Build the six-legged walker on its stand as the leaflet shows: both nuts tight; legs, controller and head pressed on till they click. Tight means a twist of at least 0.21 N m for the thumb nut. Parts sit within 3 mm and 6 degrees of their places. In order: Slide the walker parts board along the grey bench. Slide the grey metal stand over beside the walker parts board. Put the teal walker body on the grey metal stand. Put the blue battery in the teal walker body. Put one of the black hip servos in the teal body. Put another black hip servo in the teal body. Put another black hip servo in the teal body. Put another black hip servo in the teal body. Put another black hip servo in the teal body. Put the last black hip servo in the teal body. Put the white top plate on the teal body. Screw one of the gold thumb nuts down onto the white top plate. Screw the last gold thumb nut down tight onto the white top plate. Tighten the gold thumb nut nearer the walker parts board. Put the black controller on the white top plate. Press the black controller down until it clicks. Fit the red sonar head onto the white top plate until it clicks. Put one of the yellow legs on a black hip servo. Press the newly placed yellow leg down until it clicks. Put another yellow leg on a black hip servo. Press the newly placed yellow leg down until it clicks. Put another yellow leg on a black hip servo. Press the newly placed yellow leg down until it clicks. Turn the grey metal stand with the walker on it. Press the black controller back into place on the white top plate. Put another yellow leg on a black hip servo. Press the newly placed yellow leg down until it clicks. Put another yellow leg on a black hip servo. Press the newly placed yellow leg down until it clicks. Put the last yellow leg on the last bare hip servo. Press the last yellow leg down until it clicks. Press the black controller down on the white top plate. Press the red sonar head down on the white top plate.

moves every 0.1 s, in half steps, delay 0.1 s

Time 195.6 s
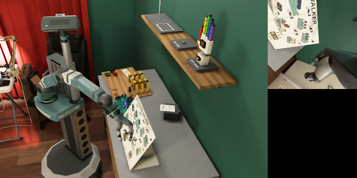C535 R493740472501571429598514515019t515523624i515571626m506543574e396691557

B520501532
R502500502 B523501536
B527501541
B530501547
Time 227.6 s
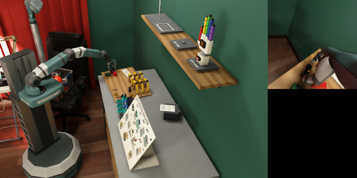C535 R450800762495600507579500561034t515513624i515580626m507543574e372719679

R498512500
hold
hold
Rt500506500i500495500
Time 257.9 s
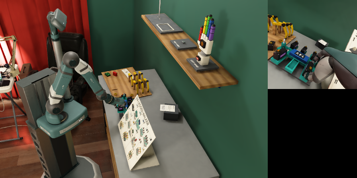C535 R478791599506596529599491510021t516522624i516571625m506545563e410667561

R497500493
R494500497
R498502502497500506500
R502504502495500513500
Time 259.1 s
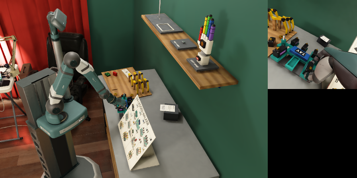C535 R479794599497597525600501510021t516522624i516571625m506545563e411667561

Rt500505499i500495499
Rt500499500i500501500
Rt500497500i501503500
Rt500495500i501505500
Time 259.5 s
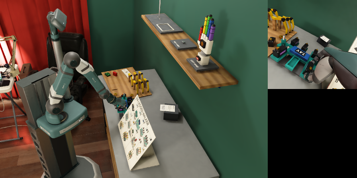C535 R479794599497597525600501510023t516521624i515573626m506545563e411667561

Rt499494500i500506500m500499505
Rt499496500i499504500m500498507
Rm500498508
R500496500m500500506
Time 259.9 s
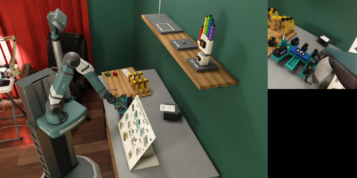C535 R479794599496597525600501510031t516515624i515579625m506543569e412667561

R500480500m500501504
R500462500t500498500i500502500
R498442500
R499432504500498498500m500500501
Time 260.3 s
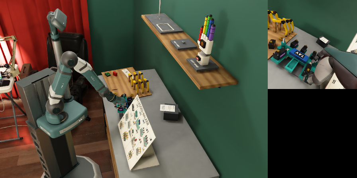C535 R479788599497597525600501510032t515514624i515580625m506544574e408666560

R501434525498490498500
R504446552495480495500
R506470574493472493500
R505490589492468490500
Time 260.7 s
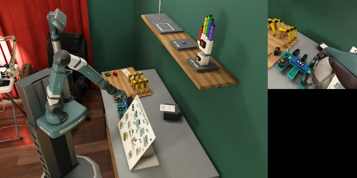C535 R479776606498598522598498520034t515513624i515580625m506544574e399662557

R504500596492466490500
R505500603492466488500
R504500605494466487500
R504500607494466487500
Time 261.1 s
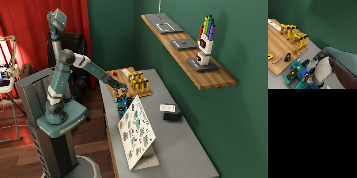C535 R481775626500599515590493544034t515513624i515580625m506544574e403665564

R502500608492466486500
R502506608492468486500
R502528596494472487500
R501550578498478489500
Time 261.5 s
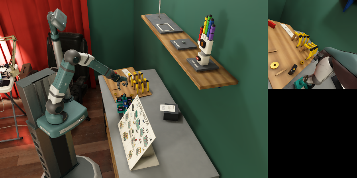C535 R483776647507599510576489564034t515513624i515580625m506544574e409670574

R500566545499488494500
R497572518
R497562504
R498544500
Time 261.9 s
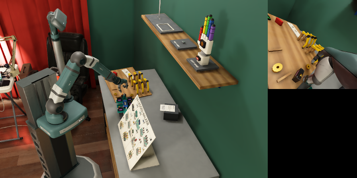C535 R483790655510599509570487570034t515513624i515580625m506544574e415678584

R498522500
hold
hold
R500500500
hold
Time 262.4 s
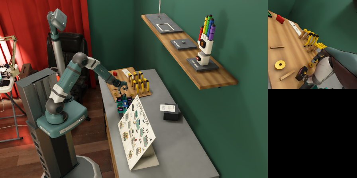C535 R483794655510599509570486570034t515513624i515580625m506544574e417681586

hold
R500512500
R498524500
R498530500
R498530500
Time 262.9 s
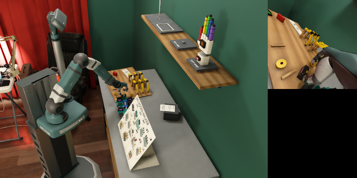C535 R483797655510599509570486570034t515513624i515580625m506544574e418682587

R500528500
R500522500
R500512500
hold
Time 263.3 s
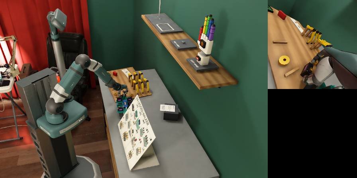C535 R483803656510599509570486570034t515513624i515580625m506544574e421685589

hold
Rt500505500i500495500
hold
Rt500505500i500495500
Rt500504500i500495500
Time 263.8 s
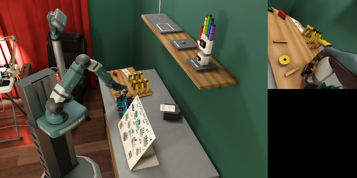C535 R483803656510599509570486570028t515517624i515576625m506544574e421686589

Rt500503500i500495500
Rt500503500i500495500
Rt500499500i500499500
Rt500506499i501493498m500500499
Rt501514497i502485496m500500497
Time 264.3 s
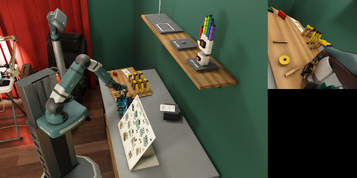C535 R483803656510599509570486570024t515519624i515572626m506544574e421686589

Rt501520496i502481495
Rm500500497
Rt501520496m500500497
Rm500500497
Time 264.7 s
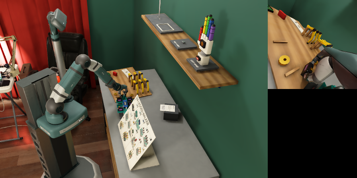C535 R483803656510599509570486570021t515521624i515570625m507544571e421686589

Rm500500497
hold
Ri503482495m500500497
R500492500
R500480500m500500497
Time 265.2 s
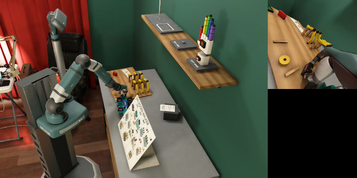C535 R483803656510599509570486570021t515521624i515570625m507544567e421686589

R498464500
R498450500
R500434500m500501498
R500420498
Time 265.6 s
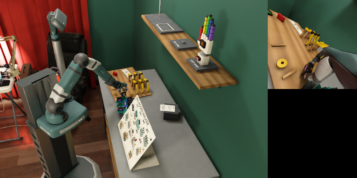C535 R482796656510599509570486570021t515521624i516570625m507544564e418682587

R504412491500502500500
R510414480502506500500
R527436454502512500500
R543464427500518502500
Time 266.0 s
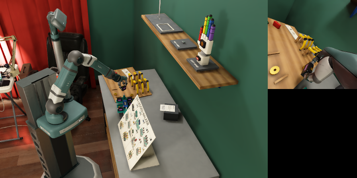C535 R483778654510599510571486569022t515521624i516570625m507545563e411673579

R550486412500520502500
R550496408502522500500
R553498406502522500500
R550500408500522500500
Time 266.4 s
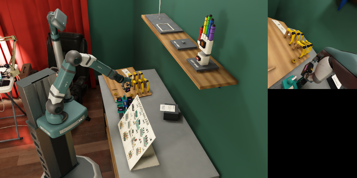C535 R493773637511599510581486557022t515521624i516570625m507545562e411670571

R546500417500520500500
R540500428500516500500t503519495
R531500443500512500500
R522500457500510500500
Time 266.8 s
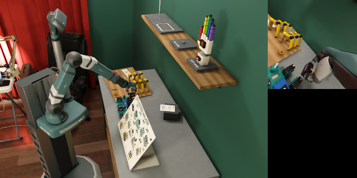C535 R502773620511599509588486545022t515521624i516570625m507545562e413669566

R513498476
hold
hold
hold
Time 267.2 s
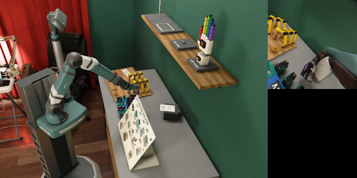C535 R505773614512599509590486541021t516521624i516570625m507545562e414669564

hold
B497500499
B488500495
R498500502 B476500489
B463501482
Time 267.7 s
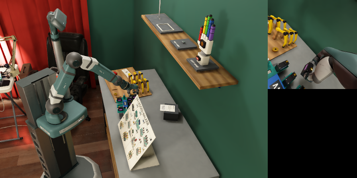C535 R504774615512599509590486541021t516521624i516570625m507545562e413669565

B452501476
R498498498 B444502474
B439502472
B436502472
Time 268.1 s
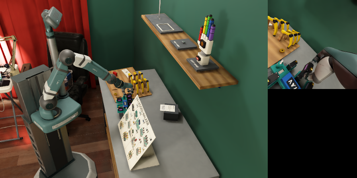C535 R493774619512599508592486535021t516521624i516570625m507545562e399669575

B436502472
B439502473
R502500498 B445502476
B454501481
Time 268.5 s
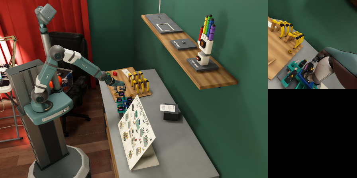C535 R478773626513599507595486527021t516521624i516570625m507545562e380669590

B465501486
R502500500 B477501490
B490500496
hold
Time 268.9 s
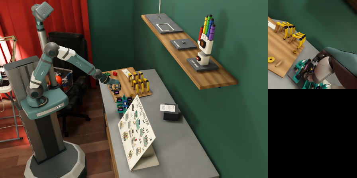C535 R469773630513599506596486522022t516521624i516570625m507545562e370669599

Rt500519496
hold
hold
R506502486500502500500
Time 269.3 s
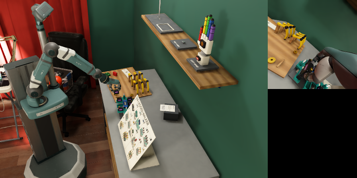C535 R469773631513599506596486523022t516521624i516570625m507545562e370669600

R514504470498506502500
R520506456498508504500
R525510448496508504500
R527520442496510504500
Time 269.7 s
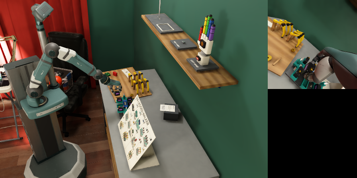C535 R472774626512599505597487519022t515521624i516570625m507545562e371670599

R527532442498510504500
R518544462498506502500
R506550484
R500544494
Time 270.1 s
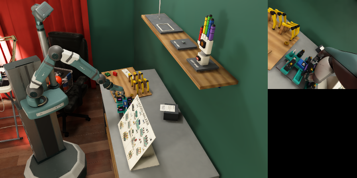C535 R477781615509600502599491514022t515521624i516570625m507545562e378674596

R500532496
R500516498
R500504500500500500500t503519495i502482496
hold
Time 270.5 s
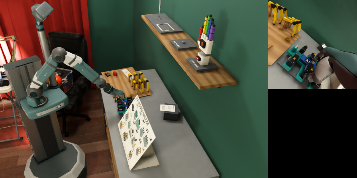C535 R477788614510600502599490514022t515521624i516570625m507545562e382677597

hold
hold
R500500504500502512500
R502502506500504520500
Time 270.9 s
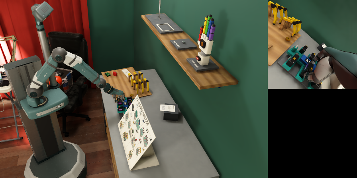C535 R477788614509600502599490514021t517522624i516571625m507545562e382677597

R502508504500504516500
R500512502
R500508500
R500504498
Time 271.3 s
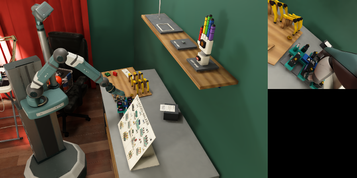C535 R477790615499600502599501512021t517522624i515571626m507545562e384679597

R500502496t500518496i502481495
R500502494
R504502496
R506502498500500498500
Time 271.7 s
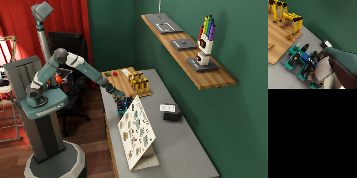C535 R477790615499600502599500512021t516522624i515571625m507545562e384679597

R502504500502500494500
R494504500502500488500
R492502500502500486500
R490504500502500488500
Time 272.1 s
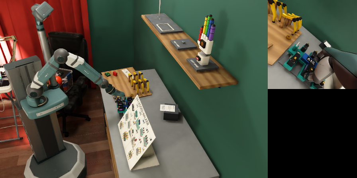C535 R477791615504600503599496512021t516521624i515571625m507545562e384679597

R494508500
R496510500500500498500
R498508500
hold
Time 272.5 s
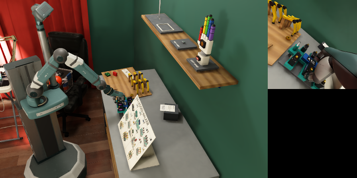C535 R477792615510599504599490512021t515522624i515571625m507545562e384679597

hold
Rt501509498i501490498
R498502498t501500500i500500501
Rt500498500i500502500
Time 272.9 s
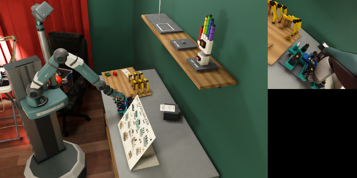C535 R477793615510599504599490512022t515521624i515571625m507545562e384679597

Rt500496500i500504500
Rt500494500i500507500m500499503
Rt500495500i500508500m500499507
Rt500498500i500508500m500499509
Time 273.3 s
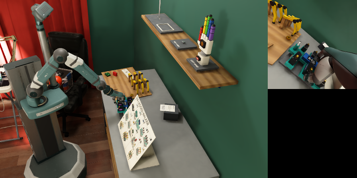C535 R476793615510599504599490512028t515516624i515573625m507544564e384679597

Ri500508500
Ri500508500m500500505
Ri499509500
R504494500i499508500
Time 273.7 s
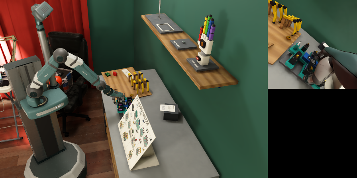C535 R476793615510599504599490512031t515515624i516580625m507543573e384679597

R500482500i499502500
R500468500t500488500i500509500
R500462500i500507500
R500464500i501505500
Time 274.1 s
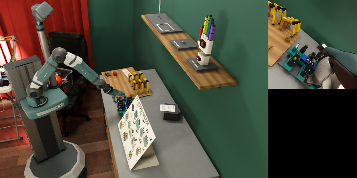C535 R476788615510599504599490512041t515510624i515588625m507543574e382677597

R500468500
R500478500t500499500
hold
hold
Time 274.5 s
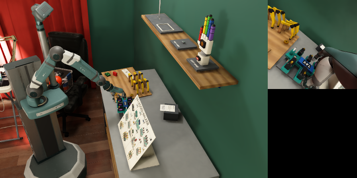C535 R476783615510599504599490512048t515504624i515590625m507543574e378674596

hold
B500500503
B500500511
B500500524
R498500502 B500500536
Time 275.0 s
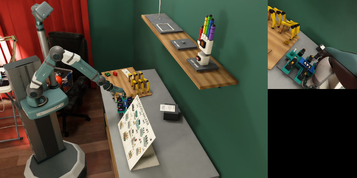C535 R476783617510599504599490513048t515504624i515590625m507543574e378674597

B500500547
R500500502 B500500556
B500500565
R500500502500500500500 B500500571
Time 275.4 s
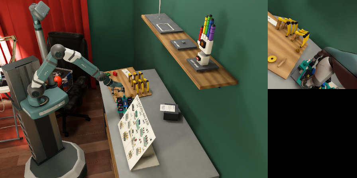C535 R473783638509599505596490526048t515504624i515590625m507543574e378674605

B500500575
B500500578
B500500579
B500500577
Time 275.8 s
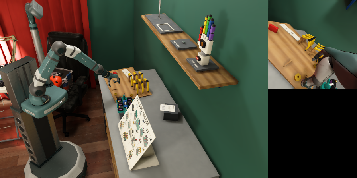C535 R461783671507599507588490546048t515504624i515590625m507543574e376674618

B500500572
B500500567
B500500559
B500500550
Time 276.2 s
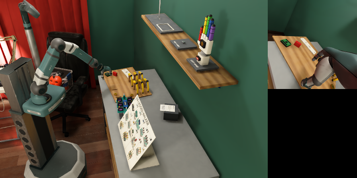C535 R442783700506599508576490564048t515504624i515590625m507543574e371674630

B500500540
R500498497 B500500528
B500500515
R503500497 B503500508
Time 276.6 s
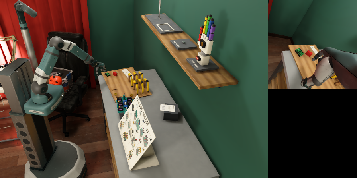C535 R429783714505599509567490573048t515504624i515590625m507543574e367674636

B511500515
R502502501 B523501531
B535502548
R500500503 B543502558
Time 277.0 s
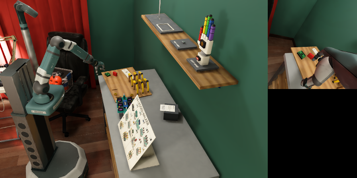C535 R427783719505599509563490577048t515504624i515590625m507543574e369674638

B548503564
B549503567
B546503562
B540502553
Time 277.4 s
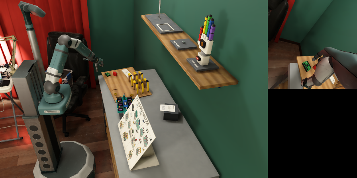C535 R423783736502599510548490587048t515504624i515590625m507543574e381674645

R499500498 B530501539
B517501523
R499498498
R499498498
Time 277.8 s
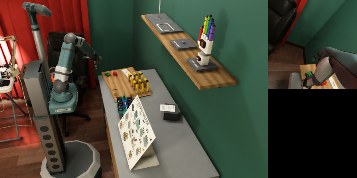C535 R419783746501599510537490593048t515504624i515590625m507543574e388674651

hold
hold
hold
hold
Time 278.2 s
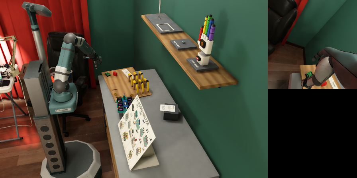C535 R419783746501599510537490592048t515504624i515590625m507543574e388674651

R518502499501506502500
R538506502500512504500
R555510504501516506500
R571512504502522508500
